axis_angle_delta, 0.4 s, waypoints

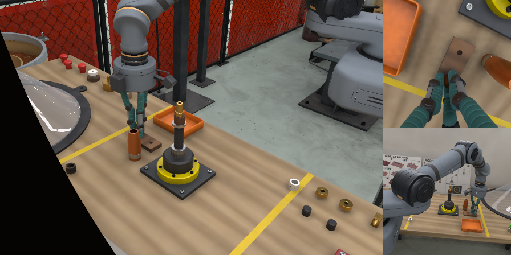R 570 349 27, 0 0 -100, -84 55 0, 10. Base. Camera 55 963 558, 42 -73 -55, -85 -52 4

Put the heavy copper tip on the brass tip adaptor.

position: -1.0 0.6 5.6; rotation: 0.29 -0.42 0.86 19.6; gripper: 0.0
base: 0.0 0.0 0.0
